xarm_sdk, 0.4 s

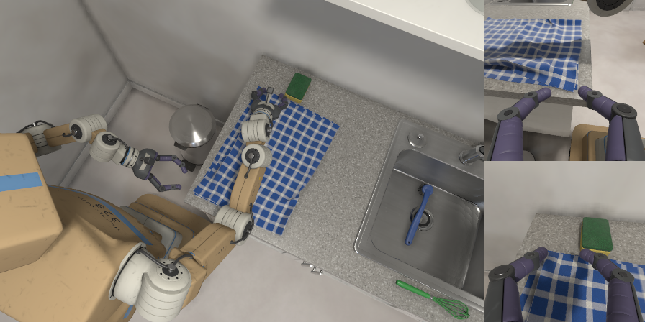R 668 -263 991, 84 10 -54, 10 -99 -2, 44, tips 0 -31 146, 0 29 147. L 282 -122 980, 13 -83 -54, -99 -15 0, 37, tips 0 27 146, 0 -26 147. Camera 142 -389 1956, 27 12 -96, 43 -90 1
right.set_servo_cartesian([668.3, -263.2, 991.4, -177.8, -57.4, 3.9])
right.set_gripper_position(297)
right.move_thumb(0.0, -31.2, 146.1)
right.move_index(0.0, 29.4, 146.6)
left.set_servo_cartesian([281.5, -121.9, 979.6, -179.8, -57.5, -81.2])
left.set_gripper_position(247)
left.move_thumb(0.0, 27.3, 146.2)
left.move_index(0.0, -25.8, 146.6)

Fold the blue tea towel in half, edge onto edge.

right.set_servo_cartesian([654.9, -285.1, 995.4, -179.8, -57.9, 4.7])
right.set_gripper_position(530)
right.move_thumb(0.0, -48.2, 146.1)
right.move_index(0.0, 47.4, 146.6)
left.set_servo_cartesian([288.1, -106.1, 982.2, -179.6, -58.1, -80.5])
left.set_gripper_position(354)
left.move_thumb(0.0, 34.5, 146.2)
left.move_index(0.0, -34.1, 146.6)
